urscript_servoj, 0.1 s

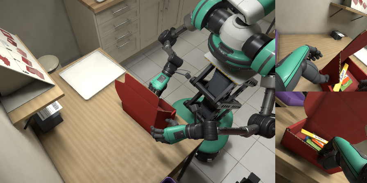R joints 35 34 -47 126 9 -76 45, 486 -49 883, 26 6 -96, 93 24 26, 0, tips 14 36 124, 20 48 125, 4 49 123, -13 48 122, -28 50 109. L joints 40 33 -15 97 68 -64 37, 599 133 979, 0 -78 -62, -100 1 -1, 63, tips 14 -8 124, 21 -85 126, 4 -86 125, -12 -86 121, -28 -88 109. Torso joints 233. Base. Camera 887 446 1785, -30 -52 -80, -85 53 -3
servoj([0.6101, 0.5968, -0.8199, 2.2061, 0.1642, -1.3290, 0.7866]) # right
rq_move(255) # right
set_thumb([0.014, 0.036, 0.124]) # right
set_index([0.020, 0.048, 0.125]) # right
set_middle([0.004, 0.049, 0.123]) # right
set_ring([-0.013, 0.048, 0.122]) # right
set_little([-0.028, 0.050, 0.109]) # right
servoj([0.6906, 0.5674, -0.2588, 1.6909, 1.1887, -1.1128, 0.6386]) # left
rq_move(88) # left
set_thumb([0.014, -0.008, 0.124]) # left
set_index([0.021, -0.085, 0.126]) # left
set_middle([0.004, -0.086, 0.125]) # left
set_ring([-0.012, -0.086, 0.121]) # left
set_little([-0.028, -0.088, 0.109]) # left
set_torso([0.233])
set_base([0.000, 0.000, 0.0000])

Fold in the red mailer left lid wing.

servoj([0.6106, 0.5944, -0.8209, 2.2081, 0.1591, -1.3334, 0.7894]) # right
set_thumb([0.016, 0.064, 0.112]) # right
set_index([0.019, 0.032, 0.117]) # right
set_middle([0.004, 0.047, 0.121]) # right
set_ring([-0.011, 0.043, 0.119]) # right
set_little([-0.027, 0.048, 0.108]) # right
servoj([0.6912, 0.5652, -0.2616, 1.6940, 1.1832, -1.1118, 0.6459]) # left
rq_move(82) # left
set_thumb([0.017, -0.005, 0.124]) # left
set_index([0.021, -0.086, 0.126]) # left
set_base([0.000, 0.000, -0.0001])
